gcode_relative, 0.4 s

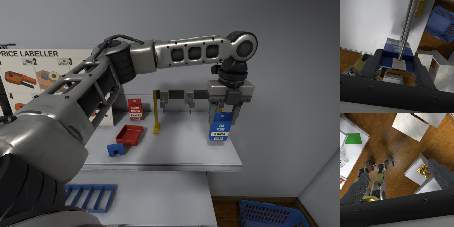R 389 -384 244, 0 0 -100, 0 -100 0, 110. L 494 177 122, 1 1 -100, 64 -77 0, 55. Base. Head 41 32. Camera 108 58 378, 64 55 -53, 65 -76 0

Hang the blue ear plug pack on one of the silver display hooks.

T2 G91 G1 X16.2 Y13.8 Z-11.5 A0.0 B0.2 C0.0 S47.7
